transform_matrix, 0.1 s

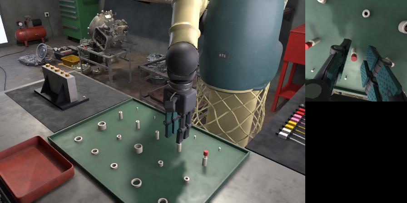R 764 69 84, 0 0 -100, -16 -99 0, 30. Camera 1323 344 522, -74 -48 -48, -55 84 0
matrix: 0.987 -0.164 0.004 0.764 -0.164 -0.987 -0.001 0.069 0.004 0.001 -1.000 0.084; gripper: 0.030

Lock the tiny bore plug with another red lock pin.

matrix: 0.987 -0.163 0.004 0.765 -0.163 -0.987 -0.001 0.068 0.004 0.001 -1.000 0.078
